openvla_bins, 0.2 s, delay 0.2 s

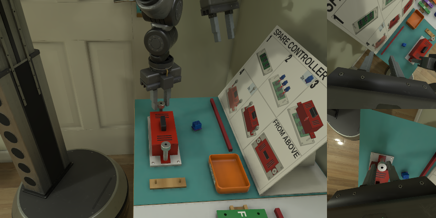R -9 -17 828, -1 80 60, 87 -29 40, 31. L 188 -225 839, 21 95 24, -86 30 -43, 44. Base. Camera 1354, 2 -80 -60

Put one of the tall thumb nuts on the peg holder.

128 128 128 128 128 128 72 128 128 128 128 128 128 101 128 128 128
